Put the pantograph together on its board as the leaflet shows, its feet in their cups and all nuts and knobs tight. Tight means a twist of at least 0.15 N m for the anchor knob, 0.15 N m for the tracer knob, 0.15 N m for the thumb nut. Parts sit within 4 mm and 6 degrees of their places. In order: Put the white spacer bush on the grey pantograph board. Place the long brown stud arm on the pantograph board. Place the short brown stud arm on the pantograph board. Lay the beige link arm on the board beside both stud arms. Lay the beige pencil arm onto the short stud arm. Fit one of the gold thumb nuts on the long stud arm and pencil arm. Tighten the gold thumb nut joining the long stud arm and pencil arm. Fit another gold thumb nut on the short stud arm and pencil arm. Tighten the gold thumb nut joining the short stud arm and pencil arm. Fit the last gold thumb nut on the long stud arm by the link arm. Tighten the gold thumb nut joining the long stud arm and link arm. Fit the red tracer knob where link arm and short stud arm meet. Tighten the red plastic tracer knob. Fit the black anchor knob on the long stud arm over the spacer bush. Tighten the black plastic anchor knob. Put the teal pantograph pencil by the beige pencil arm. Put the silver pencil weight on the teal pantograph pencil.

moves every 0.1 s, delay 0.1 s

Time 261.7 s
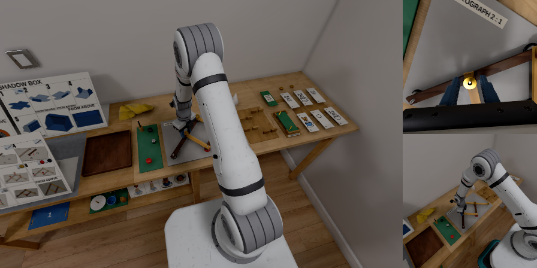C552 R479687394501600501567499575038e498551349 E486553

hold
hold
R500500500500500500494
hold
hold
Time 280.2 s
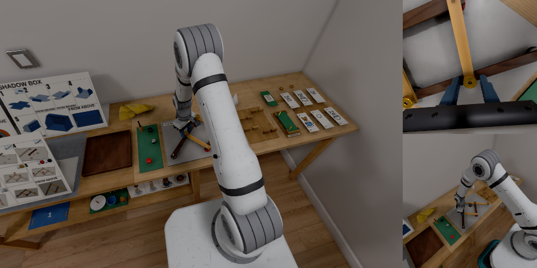C552 R480688396499600500439500421038e498551350 E486553

R501500500500440500500
R500500500500439500500
R500500500500439500500
R500499500500439500500
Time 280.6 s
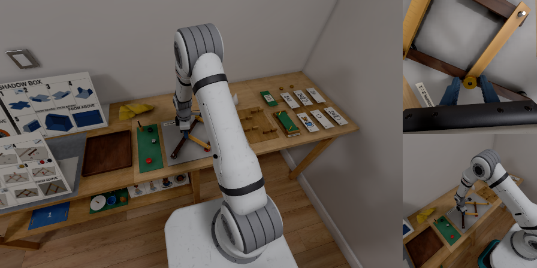C552 R479688396499600500519500402038e498551349 E486553

R500499500500440500500
R500500500500440500500
R500500500500439500500
R500500500500439500500
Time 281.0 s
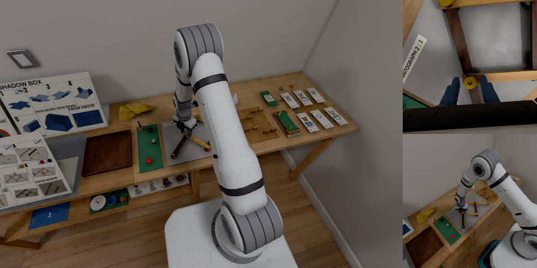C552 R478688395500600500588500453038e498551349 E486553

R500500499500439500500
R500500499500439500500
R500499500500439500500
R500499501500453499500
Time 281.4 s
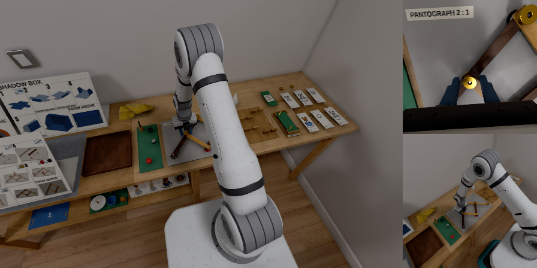C552 R479688394500600500592500540038e498551350 E486553

R500500500500477499500
R500500499500494500500
hold
hold
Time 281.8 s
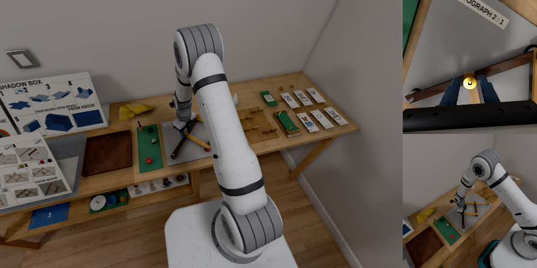C552 R479688394501600500566500575038e498551349 E486553

R500500500500500500500
hold
hold
R500500500500500500494
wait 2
R500499500500500500494
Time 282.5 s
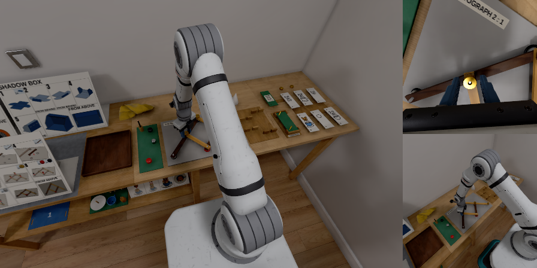C552 R479688394501600500566500575033e498551350 E486553

hold
R500500500500500500494
hold
R500500500500500500494
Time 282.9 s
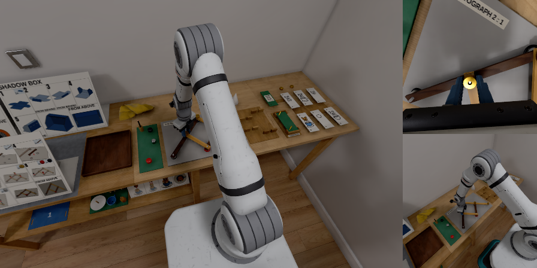C552 R479687394501600500566500575024e498551350 E486553

hold
R500500500500500500494
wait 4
R500500500500509500500
R500500500500525500500
R500500500500537500500
R501500500500535500500
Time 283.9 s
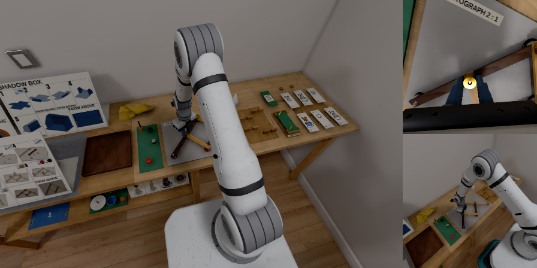C552 R479687394501600500578500563024e498551349 E486553

R501500500500524500500
R500500500500516500504
R500500500500514500500
R500500500500516500500
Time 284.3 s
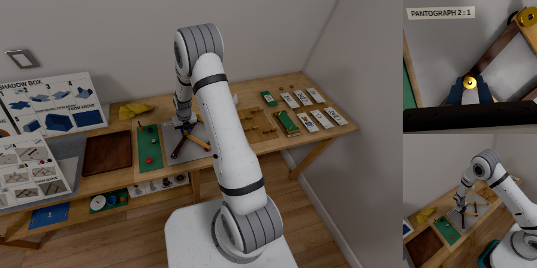C552 R479687394500600499596500529024e498551350 E486553

R500500500500525500500
R500500500500534500500
R500500500500539500500
R501500500500541500500
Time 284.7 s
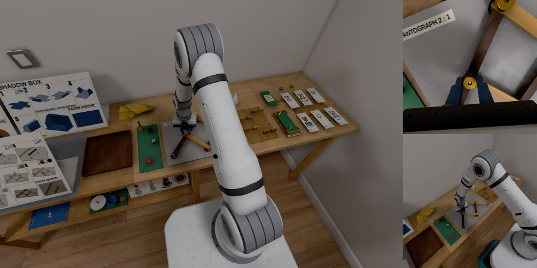C552 R478688395500600499600500494025e498551350 E486553

R500500500500535500500
R500500499500524500500
R500500499500516500500
R500500500500514500500
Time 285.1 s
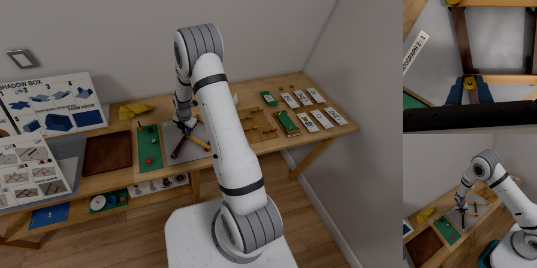C552 R478688395500600499585500448024e498551350 E486553

R500500500500498500500
hold
hold
hold
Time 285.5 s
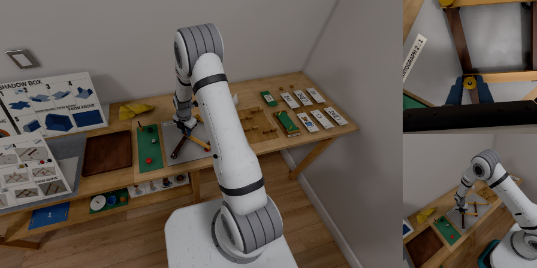C552 R478688395500600499583500444024e498551350 E486553

hold
R500500500500500500515
R500500500500500500514
hold
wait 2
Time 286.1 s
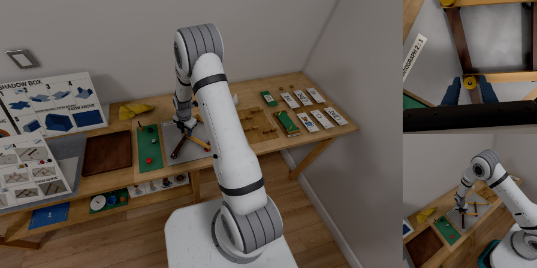C552 R478688395500600499583500444038e498551350 E486553

hold
R500499500500490500500
R500499500500471500500
R500500499500458500500
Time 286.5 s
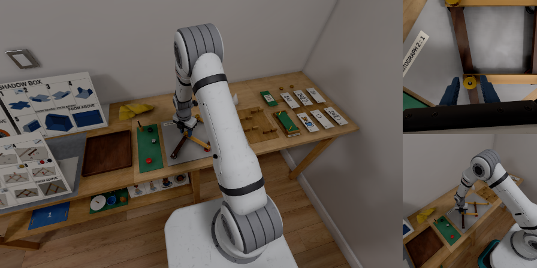C552 R478688395500600499589500454038e498551350 E486553

R500500499500453500500
R500500500500463500500
R501500501500482500500
R501500500
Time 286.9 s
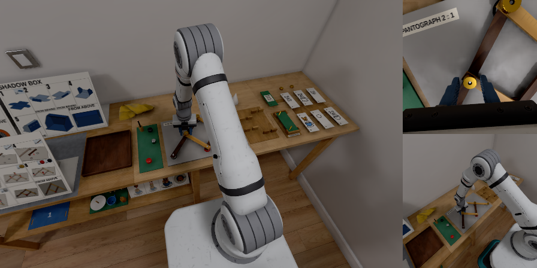C552 R478688394500600499600500510038e498551350 E486553

hold
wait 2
R499500500500500500462
hold
hold
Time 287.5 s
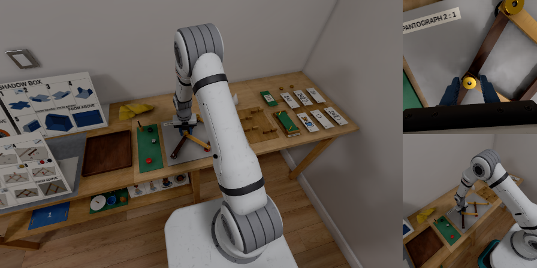C552 R478688394500600499599500511038e498551350 E486553

hold
hold
hold
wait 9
R500499500500502500500
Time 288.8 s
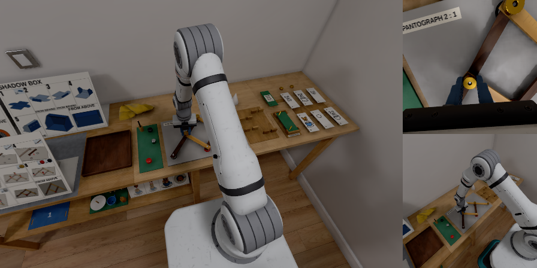C552 R478688394500600499599500511023e498551350 E486553

R500499500500507500500
R500499500500510500500
R500500500500510500500
R500500500500500500500
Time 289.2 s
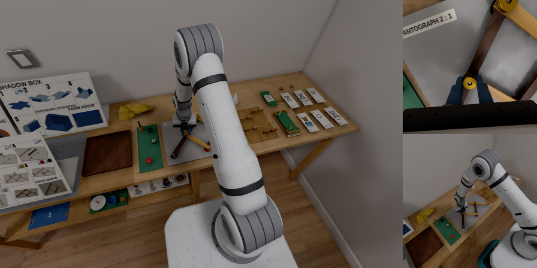C552 R478688395500600499600500502023e498551350 E486553

hold
hold
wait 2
R500500500500499500514
hold
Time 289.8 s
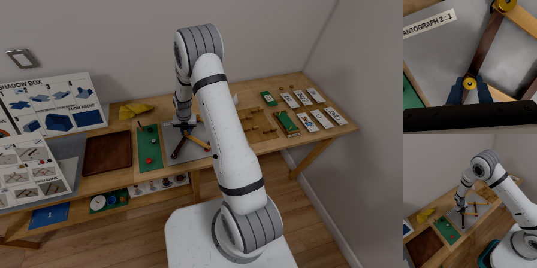C552 R478688395500600499600500503023e498551350 E486553

hold
hold
hold
R500496499
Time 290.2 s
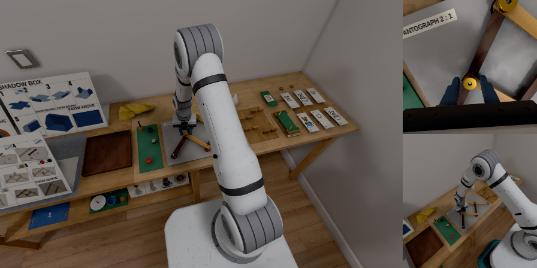C552 R478688395500600499600500504037e498552350 E486553

R500491499
R500485500
R499480499
R493477494500498500500
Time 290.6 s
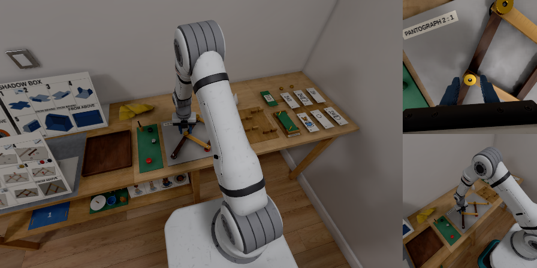C552 R478683394500600499600500504037e498549348 E486553

R485478487500496500500
R477487481500493500500
R473496477500491500500
R472499477500490500500
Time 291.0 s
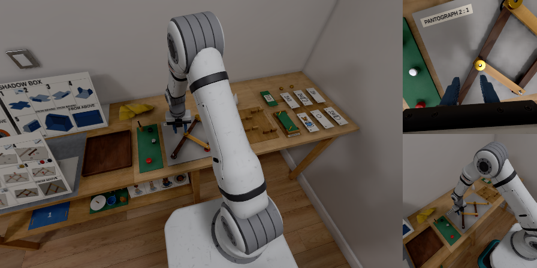C552 R471676388501600499599500511037e496543342 E486553

R473499477500489500500
R473500476500489500500
R472500476500489500500
R472500476499490500500
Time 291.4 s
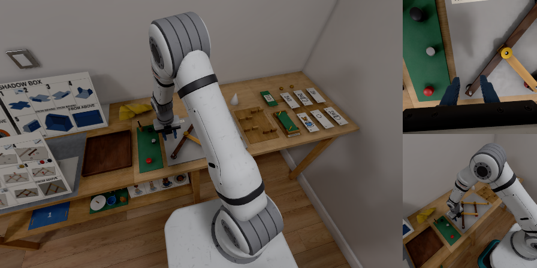C552 R459676378501600500596499527037e489542336 E486553

R472500476499490501500
R472500476500489501500
R472500477500489500500
R472500477500490500500
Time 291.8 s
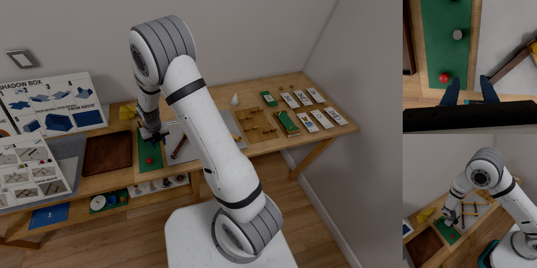C552 R447676368501600500591499542037e482541330 E486553

R472501478500490500500
R475507479500492501500
R480515483
R489520490499498500500
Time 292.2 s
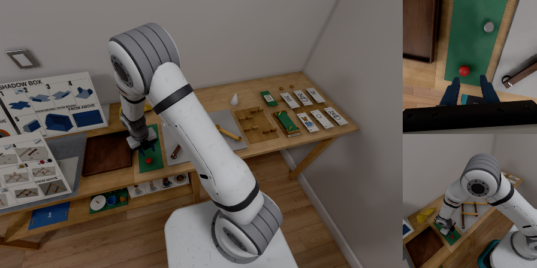C552 R436678359501600500585500553037e475542325 E486553

R496520497
R500515500
R500509500
hold
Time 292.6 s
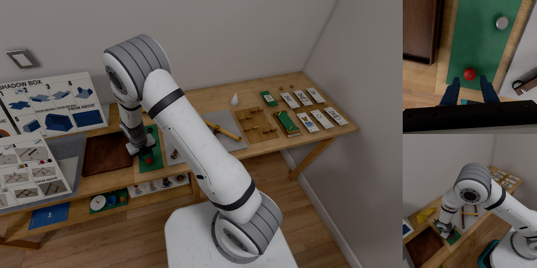C552 R435686357501600499584500554037e470548327 E486553

R500501500
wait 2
R500501500
R500503500
R501506500
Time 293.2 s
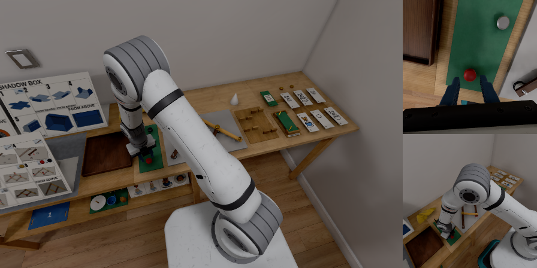C552 R435687357501600499584500554037e470549327 E486553

R501508500
R501511500
R500512500
R500511500
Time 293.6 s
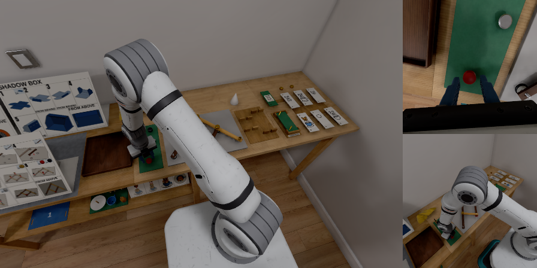C552 R435690357501600499584500554037e468551329 E486553

R500509499
R500506500
R500504500
hold
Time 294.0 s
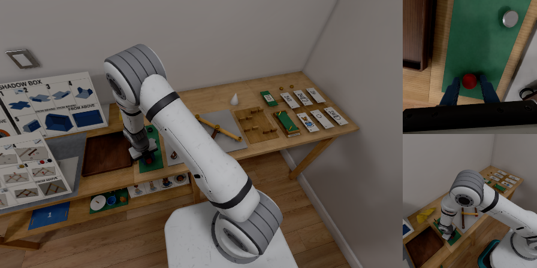C552 R435694357501600499584500554037e467554330 E486553

hold
hold
R500500500500500500494
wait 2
R500499500500500500494
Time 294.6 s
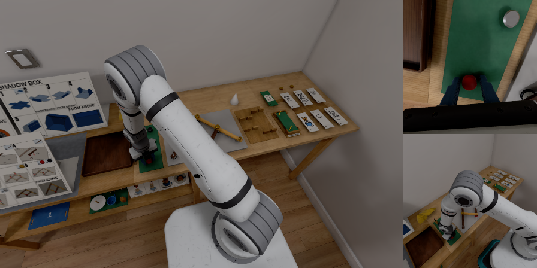C552 R435695357501600499584500554032e467554330 E486553

hold
R500500500500500500494
hold
R500500500500500500494
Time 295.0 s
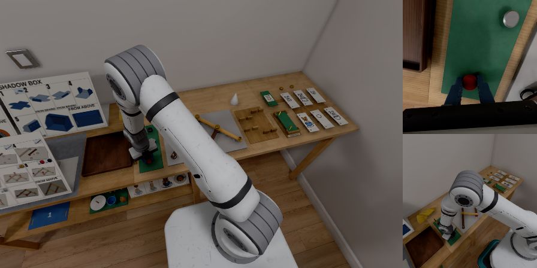C552 R435695357501600499584500554026e467554330 E486553

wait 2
R500496500
R500491500
R501484499
R501478499
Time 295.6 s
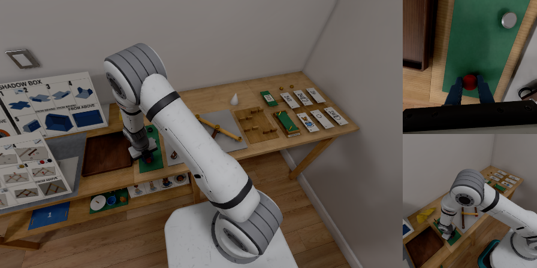C552 R435692357501600499584500554026e467553330 E486553

R501470499
R502464500500499500500
R506463501500497500500
R513467503500495500500
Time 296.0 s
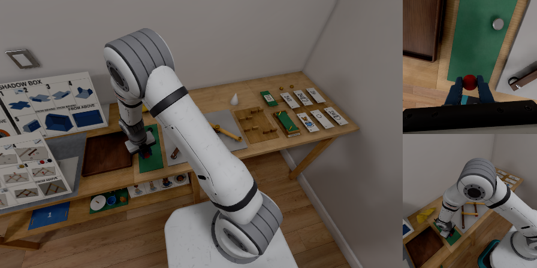C552 R436679357500600499584500555026e472545325 E486553

R524477506500494500500
R532487508500494500500
R537495509500494500500
R537499509500494499500
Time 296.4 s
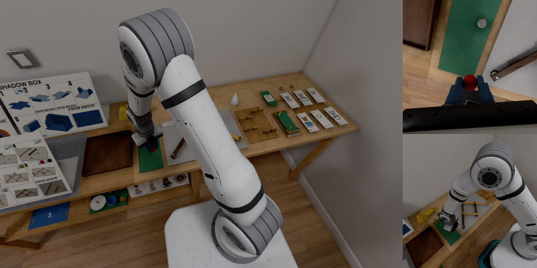C552 R446670359500600499579500562026e482536323 E486553

R538501509500493499500
R538500509500493500500
R538499509500494500500
R538499508500494499500
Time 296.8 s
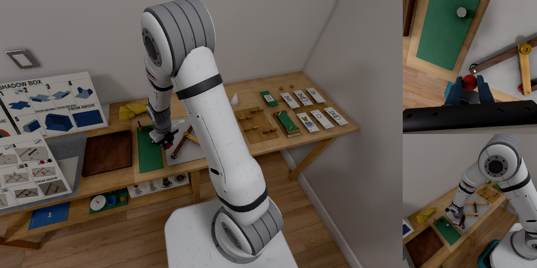C552 R463670363500600499572501569026e490533326 E486553

R538499508500494499500
R538499509501494500500
R538500509501494500500
R538500509500494499500
